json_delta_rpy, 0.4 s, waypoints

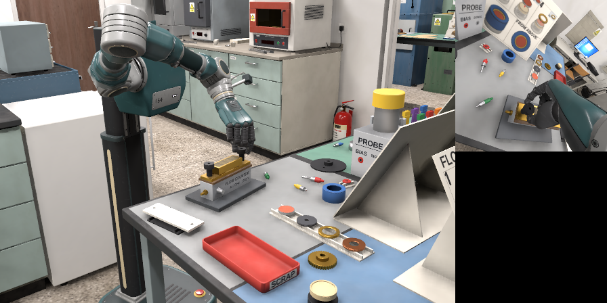R 450 -66 112, 0 0 -100, 93 -37 0, 6, tips 5 33 125, 26 62 126, 6 44 69, -10 41 63, -21 40 56. Base. Camera 1084 -1032 524, -54 77 -34, 82 57 -2

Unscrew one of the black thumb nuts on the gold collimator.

{"arm": {"position": {"x": 0.1, "y": -0.6, "z": -0.8}, "grip": 0.03, "thumb": {"thumb_x": -7.5, "thumb_y": 1.0, "thumb_z": -0.1}, "index": {"index_x": 6.2, "index_y": -0.6, "index_z": 0.1}, "middle": {"middle_x": 0.0, "middle_y": 0.0, "middle_z": 0.6}, "ring": {"ring_x": -0.1, "ring_y": 0.1, "ring_z": -0.7}, "little": {"little_x": -0.1, "little_y": 0.5, "little_z": -0.5}}, "base": {"forward": 0.0, "left": -0.1, "turn_left": 0.0}}
